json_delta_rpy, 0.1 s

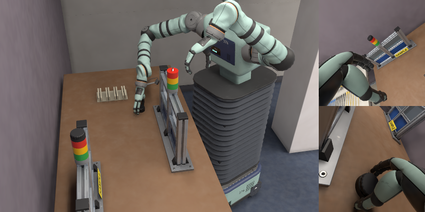R 467 -200 12, -1 0 -100, 82 57 0, 70, tips 12 -2 104, 18 81 105, 4 80 105. L 557 331 534, 1 6 -100, -99 14 0, 59, tips 10 -4 104, 18 -76 105, 4 -75 105. Base. Camera 1294 1134 1142, -47 -66 -58, -81 58 0

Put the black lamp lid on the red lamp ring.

{"right": {"grip": 0.78, "thumb": {"thumb_x": -0.1, "thumb_y": 7.3, "thumb_z": 0.0}, "index": {"index_x": 0.7, "index_y": -5.4, "index_z": 0.7}, "middle": {"middle_x": 0.2, "middle_y": -6.8, "middle_z": -0.9}}}
